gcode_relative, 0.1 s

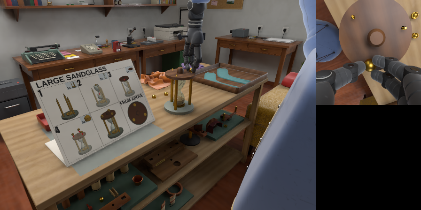R 595 -226 219, 0 0 -100, 87 -49 0, 10, tips 0 -17 176, 15 17 177, -15 16 177. Base. Camera 25 578 493, 63 -64 -44, -71 -70 -1

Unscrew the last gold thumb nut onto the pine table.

M100 (thumb) 0.0 -4.7 1.5
M100 (index) 0.0 3.2 0.6
M100 (middle) 0.0 3.1 0.4
